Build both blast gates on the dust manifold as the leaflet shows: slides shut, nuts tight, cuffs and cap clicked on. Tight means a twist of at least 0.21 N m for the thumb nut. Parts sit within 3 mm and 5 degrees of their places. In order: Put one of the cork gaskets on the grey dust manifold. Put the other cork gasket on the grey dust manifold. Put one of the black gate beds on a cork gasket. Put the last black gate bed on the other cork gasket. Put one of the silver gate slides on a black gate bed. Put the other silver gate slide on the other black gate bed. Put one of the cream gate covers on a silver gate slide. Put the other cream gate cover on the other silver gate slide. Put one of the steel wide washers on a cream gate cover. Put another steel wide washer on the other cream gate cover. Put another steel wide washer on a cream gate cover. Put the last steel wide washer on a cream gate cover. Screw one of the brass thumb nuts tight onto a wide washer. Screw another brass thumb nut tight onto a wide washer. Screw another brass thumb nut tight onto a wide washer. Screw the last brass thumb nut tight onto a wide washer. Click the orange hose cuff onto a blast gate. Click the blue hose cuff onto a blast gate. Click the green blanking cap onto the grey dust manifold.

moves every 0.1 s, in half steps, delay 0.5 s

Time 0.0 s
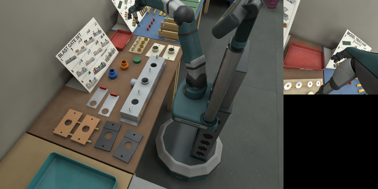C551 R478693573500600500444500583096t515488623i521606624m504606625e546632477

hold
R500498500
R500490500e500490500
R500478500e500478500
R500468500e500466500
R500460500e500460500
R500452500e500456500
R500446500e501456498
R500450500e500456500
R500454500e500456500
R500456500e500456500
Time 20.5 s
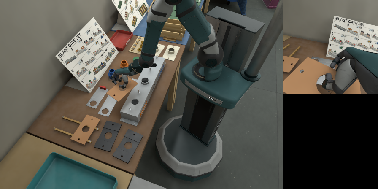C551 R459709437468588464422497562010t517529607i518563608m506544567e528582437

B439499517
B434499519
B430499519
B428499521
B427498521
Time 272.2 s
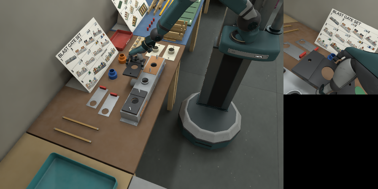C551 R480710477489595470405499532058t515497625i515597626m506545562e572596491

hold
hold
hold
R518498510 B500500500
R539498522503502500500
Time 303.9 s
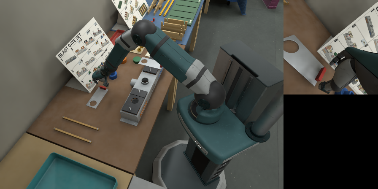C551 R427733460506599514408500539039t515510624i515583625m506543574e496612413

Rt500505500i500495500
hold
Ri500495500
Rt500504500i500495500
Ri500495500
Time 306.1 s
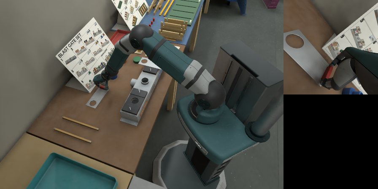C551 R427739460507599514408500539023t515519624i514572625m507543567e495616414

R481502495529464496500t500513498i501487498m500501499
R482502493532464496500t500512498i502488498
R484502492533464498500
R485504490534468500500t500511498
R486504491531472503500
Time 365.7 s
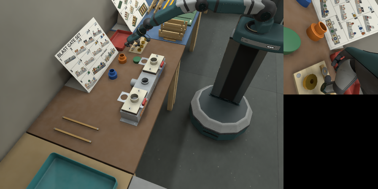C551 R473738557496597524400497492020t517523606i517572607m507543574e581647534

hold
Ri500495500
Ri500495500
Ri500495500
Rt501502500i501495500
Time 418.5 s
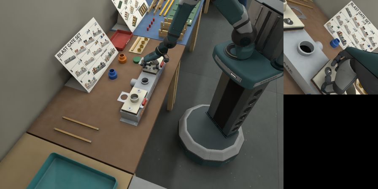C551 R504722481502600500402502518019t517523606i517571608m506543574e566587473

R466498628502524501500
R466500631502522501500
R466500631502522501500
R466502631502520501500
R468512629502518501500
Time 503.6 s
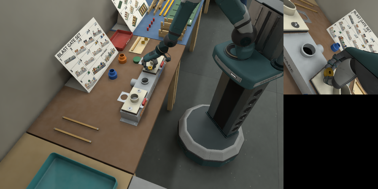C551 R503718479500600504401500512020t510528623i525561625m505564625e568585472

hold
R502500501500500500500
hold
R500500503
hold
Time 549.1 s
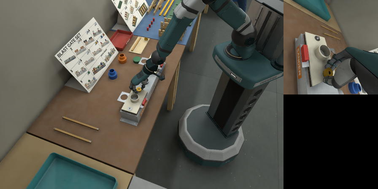C551 R486718436499600505403500475019t510528624i526560624m507564625e561591452

Rt519537483m495476489
Rt520538482i494482492
hold
R500500500500500500500t522538482m493476488
hold
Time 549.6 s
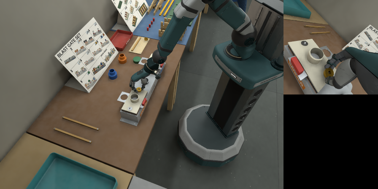C551 R486718436499598483400500507018t506529623i526559624m511565625e560591454

Rt523538481i494481491
hold
Rt514534485i495483493m501481492
R505502509498504499500t491503500i499497499m501494498
R514500512497504500500t486477508i502506502m500506501
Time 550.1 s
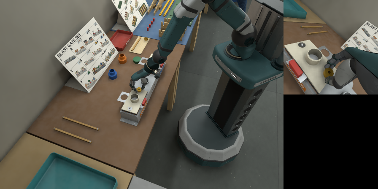C551 R486718436499598482400500508018t507529623i526559625m507566625e561591454

R512502510498504499500t486474508i502508502m499508502
R511502509498504499500t485472508i502509501m499508501
Rt483467507i500513501m500510501
R509510508501500498500t482466505m501505500
R509512502515482497500t481467503i498507500
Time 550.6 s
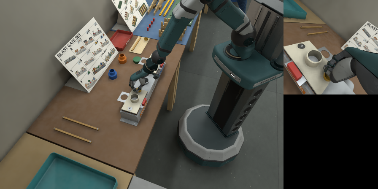C551 R485718436498598481400500509000t530550616i524555623m505561624e560591454

R498506493531458500500t488487500m501500500
R499500489543440505500t500505500m501501500
R502500488549430510500t505511500
R505500491547432513500t505510500
R505502494541440516500t503504500i500497500m500497500
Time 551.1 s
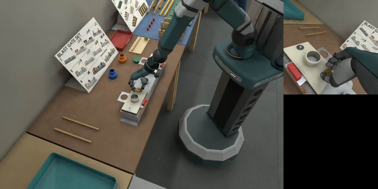C551 R487718437498598481401500510041t515517624i525572625m505573625e560591454

R507502495525460513500t501504500i500496500m500495500
R504504498510484506500t501504500
Ri500497500m500495500
Rt500504500i500497500m500495500
Rt500504500i501497500m500495500
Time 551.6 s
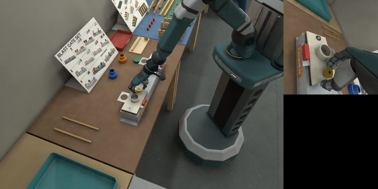C551 R486718436491598518410500456039t514519624i524573625m506573625e561591451

Ri501497500m501500500
Rt500499501i501497501m500501500
Rt500499500i500497500
R502504501i500496500
Ri500494500
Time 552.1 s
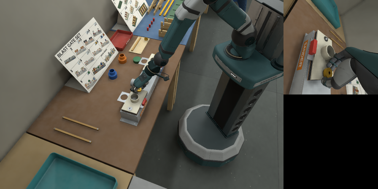C551 R486718436484596525416500445028t515524624i523567625m506566625e561591451

R500504503492512494500
R498504506483526489500t501513497i499495498m500494498
R498504509477534486500t503528491i498489495m499487494
R498502509476538488500t505539483i497482491m499481491
R498500509475538489500
R497500510475540492500t506537484i497482493m500481492
R497500510473540495500
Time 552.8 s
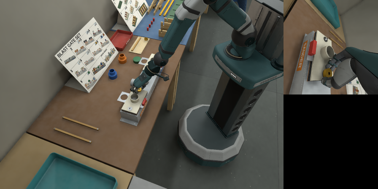C551 R486718435487597522413500450026t515523624i524562626m506566625e561591451

R499500510474540497500t509536484m499480491
R499502510473538498500
R499502510473538498500
R501500508482526500500t514536484
R501502508492512501500
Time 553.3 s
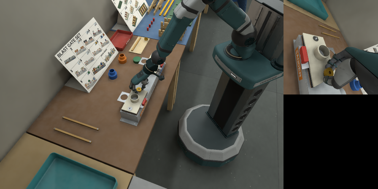C551 R486718436500600502402500481020t511528623i525561624m507565625e561591453

hold
R499502507498504499500t517536484m498478490
hold
Rt518536483i495483492
R500500500500500500500
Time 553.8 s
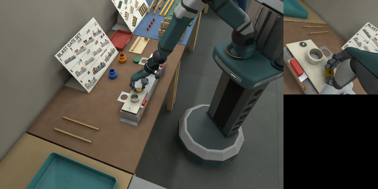C551 R486718436498598482400500508019t507529622i526560625m507566625e560591454

Rt519537483m496478489
hold
Rt520537483i495482492m497477489
hold
Rt494526487i497488495m499482492
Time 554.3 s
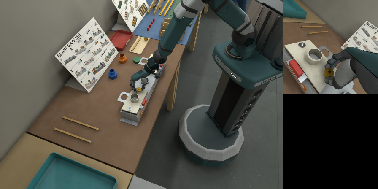C551 R486718436498598482400500509019t508529623i526560625m509566625e560591454

Rt492515493i496486495m497482493
hold
Rt494514493
R511500512498502499500t494504498i500493497m501489495
R513502513498504499500t491484505i502508500m501503499
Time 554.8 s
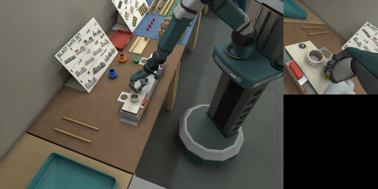C551 R485718435498598482400500508000t529550616i524554623m508560623e560592453

R513502513497506497500t489469508i501515501m501514501
Rt489465508i501517501m501516501
Rt486460508i500513501
R512506507t483459505m501504500
R502498517500502500500t482468500i500502500
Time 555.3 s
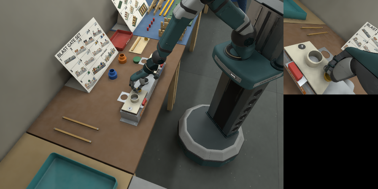C551 R485718435497598481400499509000t529551617i523556624m505560625e560592453

R491480529500506500500t494499500
R487478559503510500500t501511500
R480488590503514500500t503514501
R473500613504518501500
R470506623506520499500t501503500
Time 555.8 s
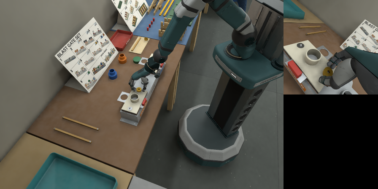C551 R486718437498598480401500512051t516510625i524575625m506576625e561591455

R469508631506520499500
R469510633506520499500
R472510633506518499500
R477510634506518499500
R482510634506518499500
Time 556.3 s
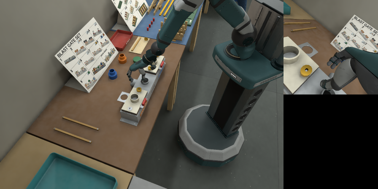C551 R482715457495598483403500524043t514518625i524575625m507576625e561591464

R489510634505516497500
R495510637505516497500
R504510636506516499500
R512510635506516499500
R519510633505516497500
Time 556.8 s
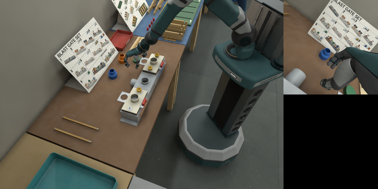C551 R475718491494599488408500540042t515518624i524575625m507576625e557597479

R529510631505516497500
R537510627507514498500
R548512626505514497500
R552512624505516497500
R555512621505516497500
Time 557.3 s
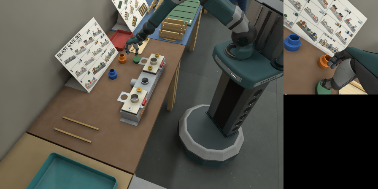C551 R475720526495600493415500553042t515518624i524575625m507576625e557603494

R555512619505514497500
R552514609504512495500
R546518595503510497500
R533522567504508498500
R521524541503504500500
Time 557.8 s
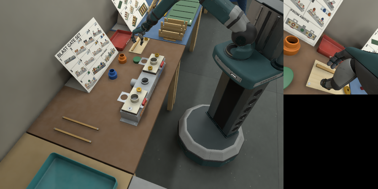C551 R486724558498600497423500564042t515518624i524575625m507576625e562609508

R509514518
hold
hold
R502500501
R502502501
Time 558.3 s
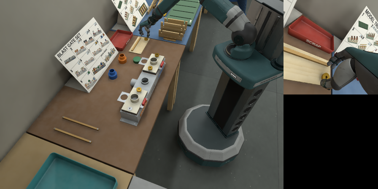C551 R497728581500600500430500571042t515518624i524575625m507576625e566616518

R502510504
R504520508500502500500
R502528507
R502530504
R499526502
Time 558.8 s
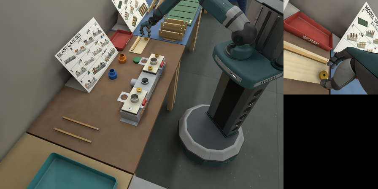C551 R498730583500600500430500571042t515518624i524575625m507576625e566617518

R500522500
R500512500
hold
hold
Rt500505500i500496500m500495500
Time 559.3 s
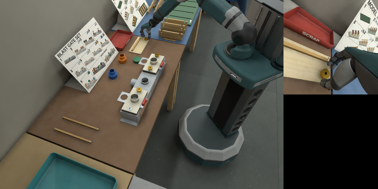C551 R498736584501600500430500572042t515518624i524575625m507576625e565622520

R500500500
Ri500496500m500495500
Rt500504500i500496500m500495500
Rt500504500i500496500m500495500
Rt500504500i500496500m500495500
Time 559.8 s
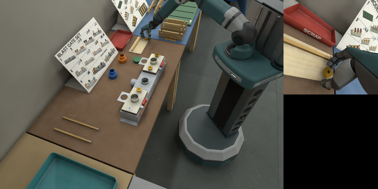C551 R498738584500600500430500572040t515519624i524574625m507574625e564623521

Rt500505500i500496500m500495500
Rt501500500i500496500m500495500
Rt500502499i500499500m500499499
Rt501507498i500499499m500498498
Rt501512497i499497499m500497498
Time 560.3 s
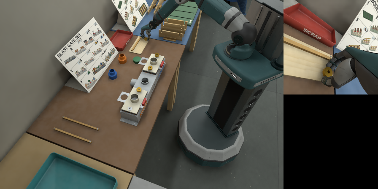C551 R498738584500600500430500572026t515525625i524567625m506566625e564623521

Rm500496499
Rt500510498i499495499m500495499
hold
Rm499495498
hold
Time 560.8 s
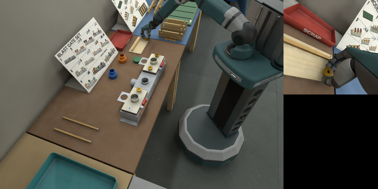C551 R498738584500600500430500572024t516527624i524566625m507565625e564623521

hold
R500482500
R500466497
R498454483500498500500
R497454463500496500500
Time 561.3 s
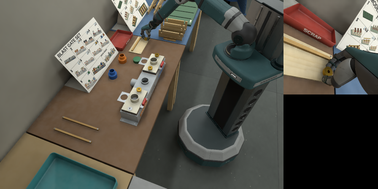C551 R498738584500600500430500572023t515527624i524566625m506565625e564623521

R495454441500492500500
R493456418498488499500
R491456401498486499500
R490456393500484500500
R491456396500484500500
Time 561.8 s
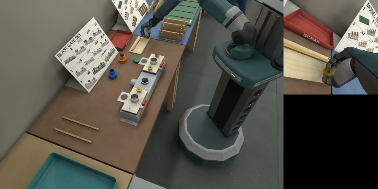C551 R498730581500600500429500571023t515527624i524566625m506564625e565616518

R490460406498486499500
R490470424498488499500
R492480447498492499500
R494490469
R497496487
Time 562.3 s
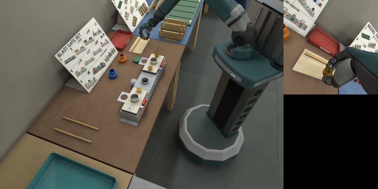C551 R496718556500600501421499561023t515528624i524566625m506564625e567600505

hold
R498500499500500500500t499509498
B500500501
R500500500 B500500508
B500500521
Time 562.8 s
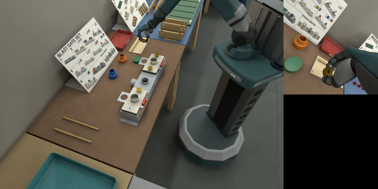C551 R495713545500600500417500557023t515528624i524566625m506564625e568594498

R498498499 B500500536
B500500550
R500498497 B500500561
B500500568
B499500573
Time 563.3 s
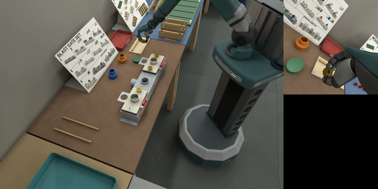C551 R493714541500600500416500554023t514527624i524566625m506564625e567594497

R500500500 B499500575
B499500573
B499500567
B499500558
B499500547
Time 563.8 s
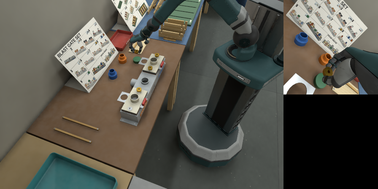C551 R480713507500600500406500534023t514527624i524566625m506564625e562594481

B499500534
R500500500 B499500518
B503500506
R500500503 B514500500
B529500497
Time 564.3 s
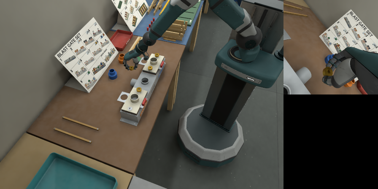C551 R475713471500600500401500512023t514527624i524566625m506564625e561594465

B543500492
B553499490
B557499491
B557499493
B550499494
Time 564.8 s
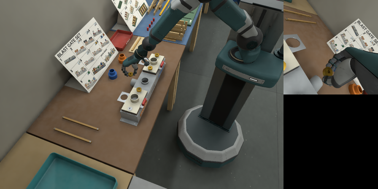C551 R472713459500600500400500507023t514527624i524566625m506564625e558594456

B539498494
B525498495
hold
hold
hold
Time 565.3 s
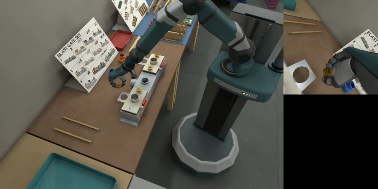C551 R455714437500600500400500508023t514527624i524566625m506564625e542594434

hold
hold
hold
hold
hold
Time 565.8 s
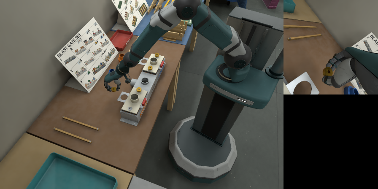C551 R451713435500600500400500509023t514527624i524566625m506564625e538594430

R510498485500498500500 B500500500
R524496471499496502500
R540494452499492502500
R550494437499490502500
R563494422497486503500
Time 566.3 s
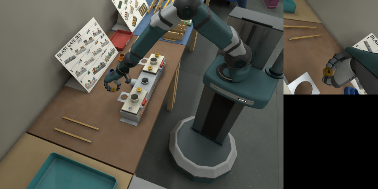C551 R451714434500600500400500509023t514527624i524566625m506564625e538594430

R570494416497484503500
R568496421499484502500
R561500433499486502500
R541508454
R523514470497496500500t501509498i499495499m501496499
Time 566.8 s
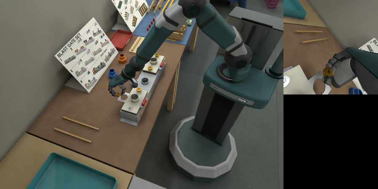C551 R462712420498600499400498501023t514527624i524566625m506564625e543589424

R511512483
R504506493500498500500
R501500498
hold
hold
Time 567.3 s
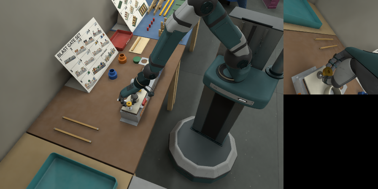C551 R475713406496600498400496491023t514527624i524566625m506565625e548585418

R499500502
R496502502
R495506503501500498500
R496506505
R497504503502498501500
R499500502
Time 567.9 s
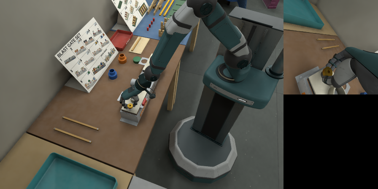C551 R475714405496600498401496490023t514527624i523566625m507565626e547585418

R500500500500500500500
hold
Rt502509498i499494498
R500504500
R502508501
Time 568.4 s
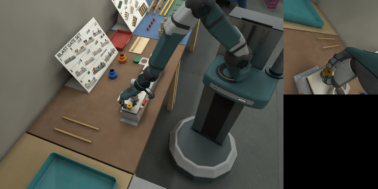C551 R474715406497600499401496490023t514527624i523566625m507565626e546586418

R500510500
R500508500
hold
hold
R500506497503498497500t501507499i499496499m500497499
R503508497504496493500t500502500i500499500m500499500
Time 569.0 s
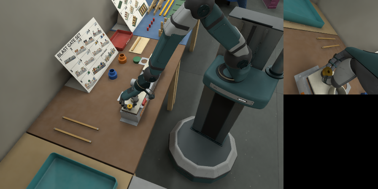C551 R474716406497600499401497490023t515527624i523566625m507564626e546587418

R517506498t500499500i500501500m500501500
R530506504t500497500i500503500m500503500
R529506519500504497500t500496500i500503500m500502500
R516506531500508497500m500498499
R491506524i498493499
R470504508i498489499m500498499
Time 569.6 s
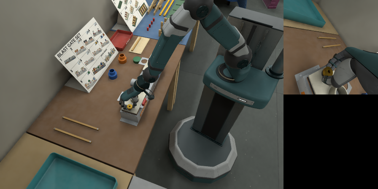C551 R474717406499600500401499488024t515527624i523567625m507565626e545587418

R456502497i498490498
R455500491i500496499m500502500
R480500481500496500500i501501500
R503498469502492501500
R505498460500492500500t505506500
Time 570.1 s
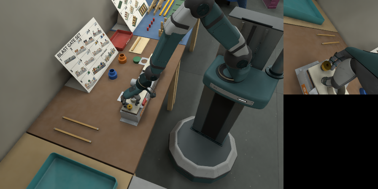C551 R475718410500600500400500492033t515523624i524574626m507569626e545588420

R500500456499492502500t510508500
R513500472t511513499
R533500491t508515498
R547498503t503508499
R543498507500500500500t498499500
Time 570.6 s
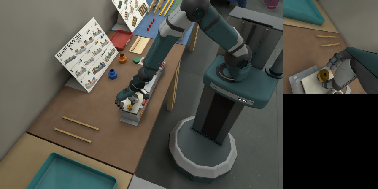C551 R470718406501600501401501488039t507516624i524569625m507571626e543589417

R523502519501504498500t497496501
R505502535501508498500t497496501m499495499
R501502545501510498500m498490498
R498502546501510498500m498487497
R486502533m499486497
